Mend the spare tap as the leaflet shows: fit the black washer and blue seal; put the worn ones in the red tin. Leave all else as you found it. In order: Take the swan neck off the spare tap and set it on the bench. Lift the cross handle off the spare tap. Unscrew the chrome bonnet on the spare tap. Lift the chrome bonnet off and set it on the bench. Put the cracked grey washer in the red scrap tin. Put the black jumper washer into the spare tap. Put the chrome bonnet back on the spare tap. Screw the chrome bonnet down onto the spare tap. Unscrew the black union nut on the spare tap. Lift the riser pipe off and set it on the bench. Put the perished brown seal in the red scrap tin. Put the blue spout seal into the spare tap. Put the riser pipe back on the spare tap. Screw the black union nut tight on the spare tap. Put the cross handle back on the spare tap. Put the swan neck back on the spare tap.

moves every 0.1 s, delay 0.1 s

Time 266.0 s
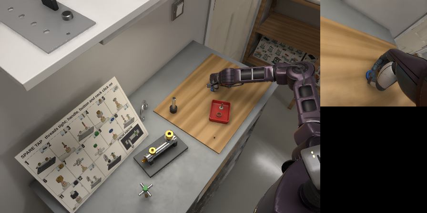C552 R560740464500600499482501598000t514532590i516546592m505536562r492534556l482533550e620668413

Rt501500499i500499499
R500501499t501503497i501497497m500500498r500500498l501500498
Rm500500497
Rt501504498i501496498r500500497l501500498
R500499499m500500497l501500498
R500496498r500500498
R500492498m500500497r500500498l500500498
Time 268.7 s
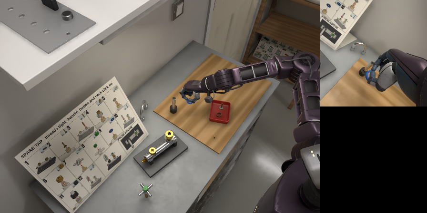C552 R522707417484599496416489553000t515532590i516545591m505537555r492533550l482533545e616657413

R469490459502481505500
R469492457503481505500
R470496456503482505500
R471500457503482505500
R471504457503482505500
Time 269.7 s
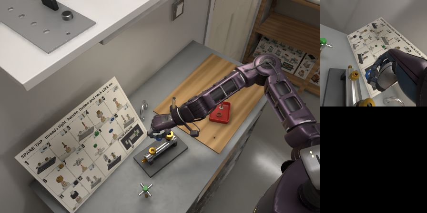C552 R490709374471596493405471488000t515532590i516545591m505537555r492533550l482533545e583658410

R495519493502494503500
R500510498
hold
R500499498500500500500
hold
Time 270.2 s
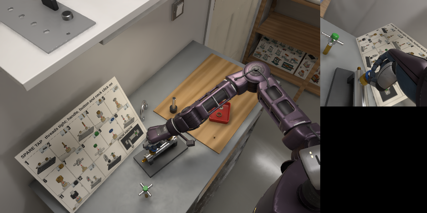C552 R487717369468595492408467477000t515532590i516545591m505537555r492533550l482533545e579665409

hold
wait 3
R501500499
hold
hold
hold
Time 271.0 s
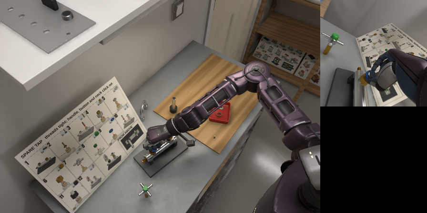C552 R487717369468595492408467477000t515532590i516545591m505537555r492533550l482533545e579664409

R499501499499500501500
R498502500499500502500
R499503500499500502500
R500504499
R500504499
R500503499
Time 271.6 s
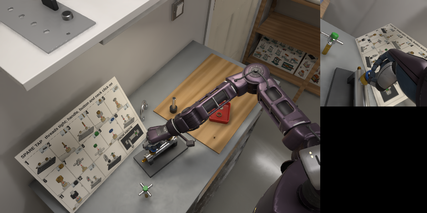C552 R486719370466594491409465477000t515532590i516545591m505537555r492533550l482533545e579667410

R499502498
R498501498
R497500498
R496500498
R496501498
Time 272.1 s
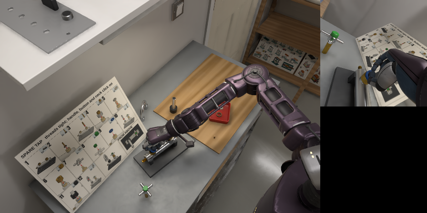C552 R486720370466594491409465477000t515532590i516545591m505537555r492533550l482533545e579668409

R497501498
R497502497502500496500
R497503498503500492500t501505498i500498499m500501500r500501499l500501499
R497502498502500493500
hold
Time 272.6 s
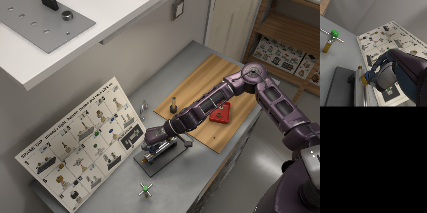C552 R485720370471596493407471476000t515531590i516544591m505537554r492533549l482533545e575664408

Rr500501499l500501500
hold
Rt501504498
Rt500501500i500499500
Rt500499500i500501500r500499501l500499500
Rt500497500i500504500
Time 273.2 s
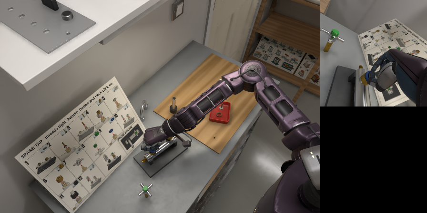C552 R485720369474596493407473476000t514531590i516544591m505538554r492535548l482535544e574662407

Rt500497500
hold
hold
Rt501498500
Rt501497501
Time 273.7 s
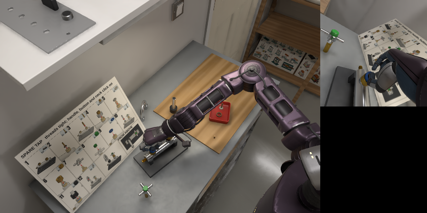C552 R484720369474596493407473476001t514529590i516548591m505538555r492534549l482534544e574661407

hold
hold
Rt500497501
R500500499
R500498499t500496502
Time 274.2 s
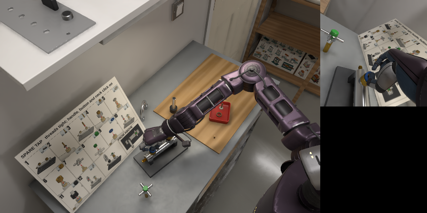C552 R484720369474596493407473476002t515528590i516548591m505538555r492534549l482534544e574661407

R500496499
R501491498
R501487498t500502500i499502500m500500502r500500501l500500501
R500491499t500504499m500499504r500500503l501499502
R500497499m500499506l501499504
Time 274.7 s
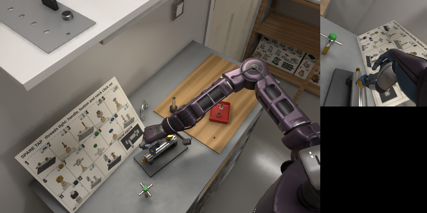C552 R485716369474596493407473476005t515526591i516549591m505537556r492534550l482533545e575659407

Rr500499503
Rm500500502r500500502
R500498499m500500502r500500502l500500502
R502490502500501499500
R504482506499504499500r500500502
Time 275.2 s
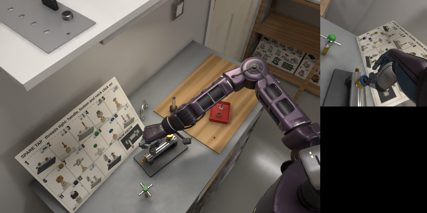C552 R485716370474596493407473477002t515529590i515550591m505536561r492533554l482532549e575658407

R509482516498509497500
R514487526498514495500
R516489531498516494500
R517488532498517494500e519487503
R516488532498517494500e518487502
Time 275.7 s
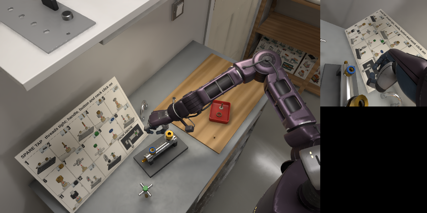C552 R491708382480598494402480498002t515529590i515550591m505536562r492533555l482532550e582651408

R516488532498517495500e517489501
R515488532499517495500
R514487533499517494500
R513487534499517494500
R513491535500517495500
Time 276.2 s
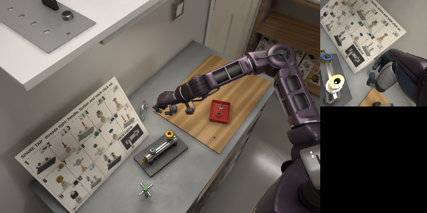C552 R499702401488599496405490529002t515529590i515550591m505536562r492533555l482532550e591645409

R513497537500517495500
R514503538501517495500
R515508537501517495500
R514512535501517495500e499502501
R511516530501516495500e496504501
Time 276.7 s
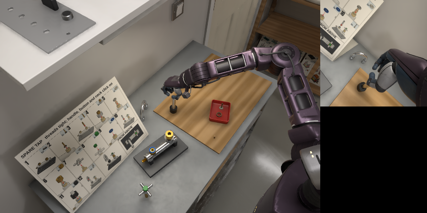C552 R507703421496600498418498557002t515529590i515550591m505536562r492533555l482532550e595645410

R508516522501513496500e497511503
R505510511501508498500e499511503
R502503503
hold
R500499498
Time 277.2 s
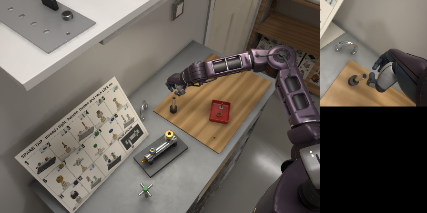C552 R510708430501600499429501570002t515529590i515550591m505536562r492533555l482532550e594649411

hold
Rt500497504i499504505m500500504
Rt500487511i499516512m499502517
Rt500472513i501529513m498519535
Rt500469509i503531507m499543538
Rt499475502i505522500m501544523
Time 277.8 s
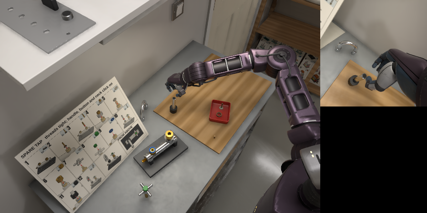C552 R510708430501600499428501570025t515515601i514567604m504539582r492533555l482532550e594649411

Rt498487499i505510498m502535507
Rt498494499m501517500
Ri501503499
hold
Rt500509501i500496500m500495500
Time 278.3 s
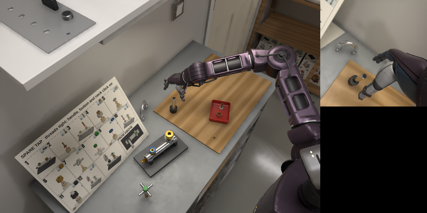C552 R510708430501600500428501570080t513490603i520586605m505589606r492533555l482532550e594649411

R500502498t500516501i500488500m500489499
R500505498t500515501m500489500
R499507498t500512500i500494499m500488500
R500507498t500513500i500491499m500488500
R500507498t500512500i500488500m500488500
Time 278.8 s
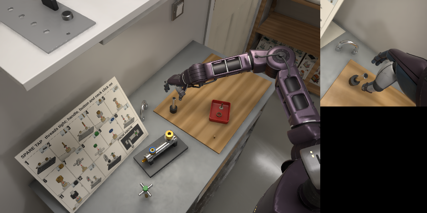C552 R510710430501600499428501570057t513506605i520575605m505576605r492533555l482532550e593649411

R501506498t500505500i500489500m500488500
R501507498t500503500i500495500m500495500
R500510499t500499500m500498500
R499518499t500504499i500498499m500499499r499500499
R499525499t500502500i500497500m500498500r499500500
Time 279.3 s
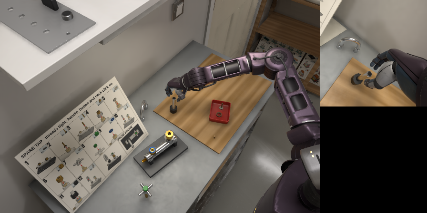C552 R510715430501600499428501570034t513516605i520563605m505563605r492533555l482532550e593652411

R500525499t500504500i500498500m500498500
R501519498t500500501
R501509498t500504500i500499500m500498500
Rt500499500m500499500
hold
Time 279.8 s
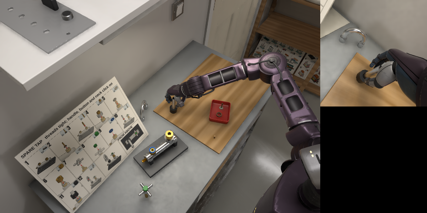C552 R510725430501600499428501570028t513520605i520560605m505560605r491533555l482532550e591657412

Rm500501500
R500499499t500505500i500496500m500495500
Rm500495500
R500500500t500506500i500496500m500495500
Rt500505500i500496500m500495500
Rt500505500i500496500m500495500
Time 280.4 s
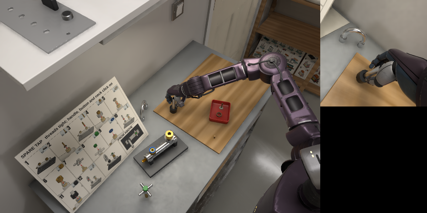C552 R510725430501600500428501570019t513524605i520556605m505555605r491533555l482532550e591657412

Rt500499500i500496500m500495500
Ri500495500m500495500
Ri500495500m500495500
Ri500495500m500499500
Ri500495500
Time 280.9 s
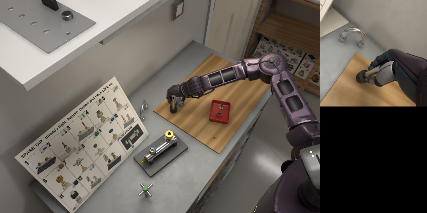C552 R510725430501600500428501570012t513524605i520549605m505548606r491533555l482532550e591657412

Rt500507499i500499499m500498499
R500496499t501512497i499497498m500495498r500501498l500501499
R500493499t501509498i499499499m500496499r500500497l501500498
R500489499i499497499l501500498
R500486498i499496498m500496498r500500498l500500498
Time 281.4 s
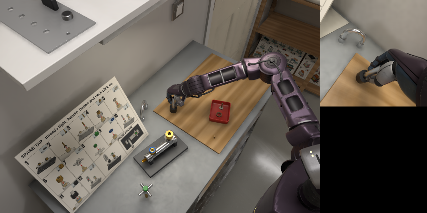C552 R510724430501600499428501570009t513526605i520549605m505548606r491534554l482533549e591656412

R500485498i499495498r500500498l500500498
R500486498t500509498m500495498r500500498
R500491498t500510497r500500498l501501498
Rt500511497i499495499m500495498r500500498
Ri499494498r500501498l500501498
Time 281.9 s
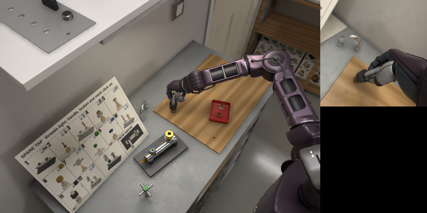C552 R510718430501600500428501570009t513526605i520548605m505547606r491533551l482533546e592654412

Rr500501498
R499498497500499500500
R495491486501495500500
R491483474501489500500
R487476465501485500500e496486496
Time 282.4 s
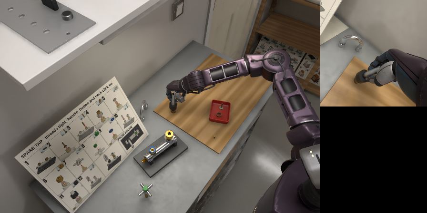C552 R509717428501600500426501568009t513526605i520548605m506547606r492534548l482534544e592653411

R485473460500482500500e493482494
R483472458500481500500
R482472458500482500500
R482473459500482500500
R483476458500481500500
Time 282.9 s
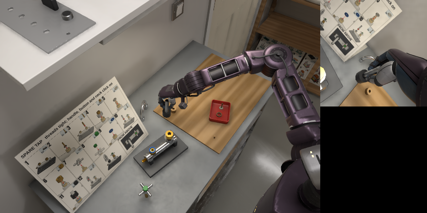C552 R501704408501600501409500542009t513526605i520548605m506547606r492534548l482534544e588645408

R484481457501481500500
R484487455501482500500
R485496454500482500500i499495499m499494497r500501499l500501499
R486505455500482499500e479500492
R488513459500482499500e479504493
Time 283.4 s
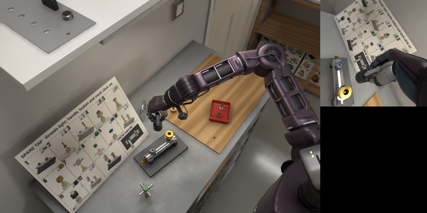C552 R492696385500600502400500509009t513526605i520548605m506547606r492535548l482534543e579641404

R490519464500483500500e480508494
R494519477500489500500e487511498
R498515489500494500500e493510500
R500508496
hold
